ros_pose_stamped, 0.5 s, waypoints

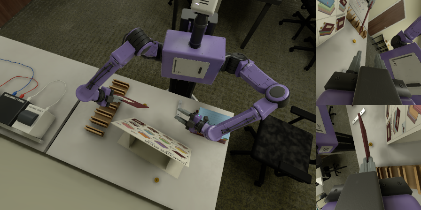R 380 -355 210, -36 53 -77, 84 -18 -52, 4. L 384 -16 171, -44 -88 -20, -65 16 74, 41. Base. Camera 775 -68 1048, -43 -8 -90, -19 98 1
right_pose: {position: {x: 0.3801, y: -0.3555, z: 0.2099}, orientation: {x: -0.770, y: -0.541, z: -0.005, w: 0.340}}
right_gripper: {position: 0.0042}
left_pose: {position: {x: 0.3836, y: -0.0159, z: 0.1710}, orientation: {x: 0.643, y: -0.430, z: 0.078, w: 0.629}}
left_gripper: {position: 0.0410}
base: {forward: 0.0000, left: 0.0000, turn_left: 0.000}

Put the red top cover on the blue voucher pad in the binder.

right_pose: {position: {x: 0.3599, y: -0.2950, z: 0.1889}, orientation: {x: -0.770, y: -0.492, z: -0.027, w: 0.405}}
right_gripper: {position: 0.0000}
left_pose: {position: {x: 0.3844, y: -0.1310, z: 0.1726}, orientation: {x: 0.617, y: -0.488, z: 0.148, w: 0.599}}
left_gripper: {position: 0.0422}
base: {forward: 0.0000, left: -0.0001, turn_left: 0.000}
